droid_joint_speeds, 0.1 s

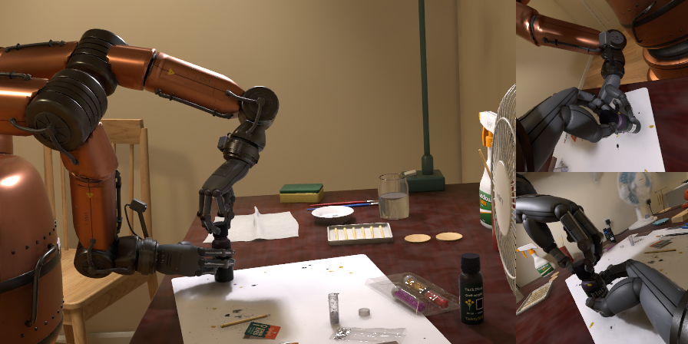R joints 17 81 7 113 -16 -88 50, 523 -69 48, 69 68 -26, 70 -71 0, 27, tips 12 19 104, 20 58 105, 5 59 105, -8 36 46. L joints -32 91 -60 46 -106 -91 44, 524 -67 101, 0 0 -100, 64 77 0, 20, tips 14 -23 104, 20 -56 105, 4 -55 104, -9 -36 47. Torso joints 125. Camera 722 -1500 503, -8 97 -21, 99 7 -8

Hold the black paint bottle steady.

[0.00, 0.00, 0.00, 0.00, 0.00, 0.00, 0.00, 0.85, 0.000, 0.000, 0.000, 0.000, 0.000, 0.000, 0.000, 0.000, 0.000, 0.000, 0.000, 0.000, 0.00, 0.00, 0.00, 0.00, 0.00, 0.00, 0.00, 0.93, 0.018, 0.069, 0.020, 0.000, -0.020, 0.010, 0.000, -0.021, 0.010, 0.000, 0.000, 0.000, 0.000]
